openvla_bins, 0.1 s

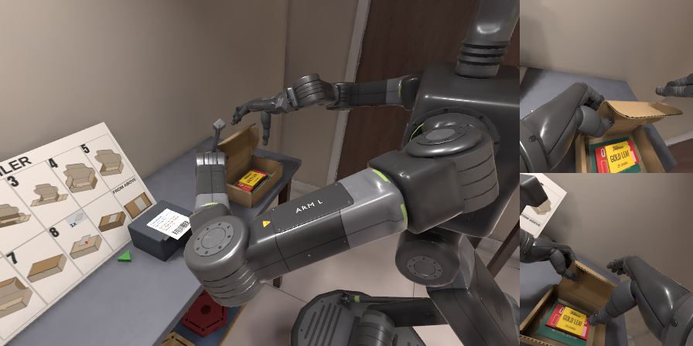R -31 -126 847, -34 70 62, -79 -57 21, 96, tips 15 -13 123, 21 106 124, 4 106 125, -12 107 122, -28 104 102. L -118 -52 874, 44 0 90, 87 24 -43, 2, tips 16 -35 123, 22 -51 125, 4 -52 125, -12 -53 120, -27 -52 108. Base. Camera 1364, 1 -84 -55

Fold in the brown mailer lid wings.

128 126 128 127 128 128 254 128 128 128 128 128 128 128 129 128 128 128 128 128 128 128 128 128 128 128 128 128 0 128 128 128 128 128 128 128 128 128 128 128 128 128 128 128 128 128 128
